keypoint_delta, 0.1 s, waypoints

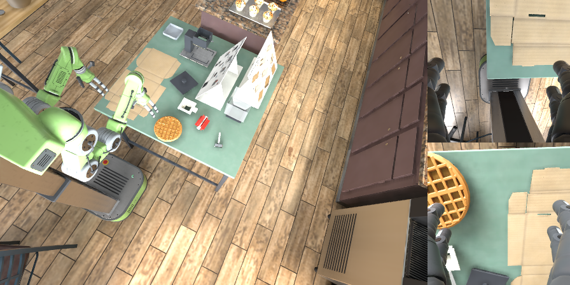R -284 1158 666, 0 100 -1, -90 0 44, 126, tips 18 -74 147, 18 74 147, -18 74 147, -18 -74 147. L -590 1174 794, 11 99 -5, 90 -12 -42, 126, tips 18 74 147, 18 -74 147, -18 -74 147, -18 74 147. Base. Camera 2064, 10 92 37, 99 -11 0

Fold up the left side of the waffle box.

R485514546500501503500500503r500500500 L462523509517486498519508492 B500500500
